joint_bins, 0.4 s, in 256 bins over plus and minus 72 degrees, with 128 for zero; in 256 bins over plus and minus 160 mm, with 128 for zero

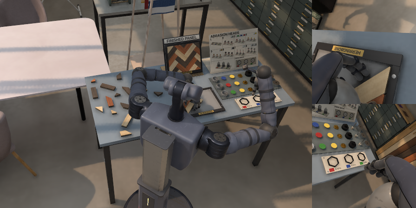R joints 77 36 -30 99 51 -115 32, 572 -254 361, 0 0 -100, 100 0 0, 96, tips 15 -12 123, 21 106 124, 4 106 125, -13 107 122, -28 104 102. L joints 79 36 -93 91 94 -60 -34, 525 107 33, -1 22 -97, -9 97 22, 48, tips 15 -15 125, 24 -79 125, 7 -78 125, -10 -40 59, -22 -40 53. Torso joints 703. Base. Camera -859 -386 1530, 61 34 -72, 52 -85 5

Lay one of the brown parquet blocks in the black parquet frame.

128 128 128 128 128 128 128 255 128 128 128 128 128 128 128 128 128 128 128 128 128 128 128 125 133 133 130 134 132 121 128 128 128 128 128 128 128 128 128 128 128 127 130 129 129 131 128 128 128 128
